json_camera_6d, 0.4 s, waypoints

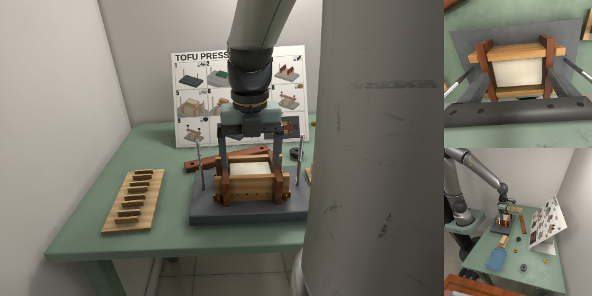R 59 25 532, 6 86 51, 100 -5 -3, 98. Base. Camera 1156, -6 -86 -50
{"arm": {"position": [0.059, 0.025, 0.532], "rotation": [0.003, -0.506, 0.862, 0.998, -0.048, -0.032], "gripper": 0.098}, "base": [0.000, 0.000, 0.000]}

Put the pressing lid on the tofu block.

{"arm": {"position": [0.058, 0.005, 0.528], "rotation": [0.003, -0.506, 0.862, 0.998, -0.048, -0.032], "gripper": 0.095}, "base": [0.000, 0.000, 0.000]}
